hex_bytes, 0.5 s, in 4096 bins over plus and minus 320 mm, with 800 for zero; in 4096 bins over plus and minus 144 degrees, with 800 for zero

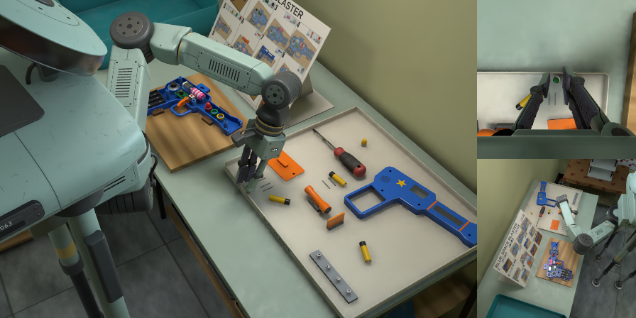R -1 958 886, -30 94 -17, -50 0 87, 23. Base. Camera 1004, -2 71 71, 100 3 0

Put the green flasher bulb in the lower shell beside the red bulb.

7F17FF82A800800800CF9800800800
